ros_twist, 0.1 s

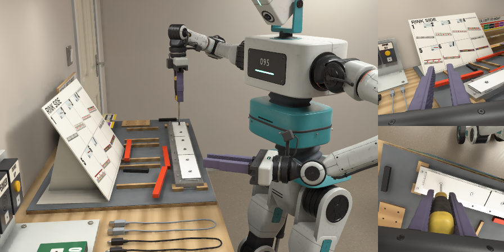R 263 -409 153, -1 0 -100, 21 98 0, 29. L 465 213 130, 69 -72 0, -72 -69 0, 24. Base. Camera 972 1128 531, -42 -86 -28, -90 44 -1

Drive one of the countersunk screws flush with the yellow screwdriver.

right_twist: {linear: {x: 0.003, y: 0.000, z: 0.005}, angular: {x: 0.00, y: 0.00, z: 1.78}}
right_gripper: {position: 0.019}
left_twist: {linear: {x: 0.000, y: 0.000, z: 0.000}, angular: {x: 0.00, y: 0.00, z: 0.00}}
left_gripper: {position: 0.024}
cmd_vel: {linear: {x: 0.000, y: 0.000}, angular: {z: 0.00}}
